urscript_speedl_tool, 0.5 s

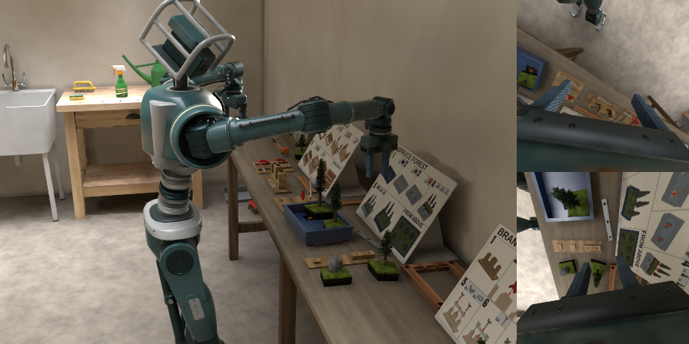R 372 603 1692, -1 100 0, 90 0 43, 45. L -90 563 2119, 0 100 0, -54 0 84, 110. Base. Camera 877, 0 34 94, 100 0 0

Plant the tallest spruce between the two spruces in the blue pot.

speedl(in_tool([0.000, 0.000, 0.000, 0.00, 0.00, 0.00]), a=5) # right
rq_move(150) # right
speedl(in_tool([0.000, 0.000, 0.000, 0.00, 0.00, 0.00]), a=5) # left
rq_move(0) # left
set_base([0.034, -0.079, -0.113])
